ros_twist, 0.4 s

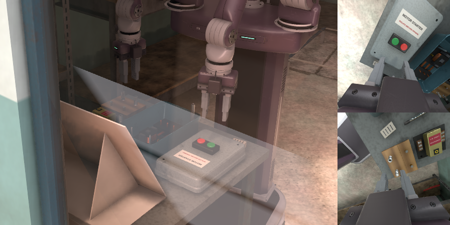R 307 -255 103, -1 -1 -100, 91 -42 0, 32. L 471 104 139, 1 0 -100, 18 -98 1, 43. Base. Camera 1707 577 827, -79 -39 -46, -45 89 2

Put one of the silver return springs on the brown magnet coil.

right_twist: {linear: {x: 0.009, y: 0.053, z: -0.072}, angular: {x: 0.00, y: 0.01, z: 0.46}}
right_gripper: {position: 0.032}
left_twist: {linear: {x: -0.025, y: 0.153, z: 0.010}, angular: {x: -0.01, y: 0.00, z: 0.30}}
left_gripper: {position: 0.043}
cmd_vel: {linear: {x: 0.000, y: 0.000}, angular: {z: 0.000}}
